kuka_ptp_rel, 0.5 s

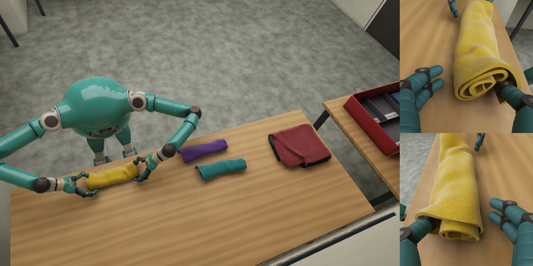R joints 89 93 -55 122 136 -43 35, 457 -116 832, 3 82 -58, 100 -5 -2, 69, tips 0 -44 145, 12 42 147, -12 42 147. L joints 77 82 -37 117 126 -55 41, 464 106 832, -3 -81 -58, -100 2 3, 69, tips 0 44 145, 12 -42 146, -12 -42 147. Torso joints 278. Base. Camera 1097 113 2130, -48 27 -83, 37 92 8

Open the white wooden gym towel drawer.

R: PTP_REL {A1 0.07, A2 -0.36, A3 0.01, A4 -0.55, A5 -0.06, A6 -0.30, A7 -0.07}
R: GRIP(65.9)
L: PTP_REL {A1 0.29, A2 -0.38, A3 -0.12, A4 -0.52, A5 -0.13, A6 -0.31, A7 -0.02}
L: GRIP(66.3)
L: SET_index({index_x 0.0, index_y 0.9, index_z -0.1})
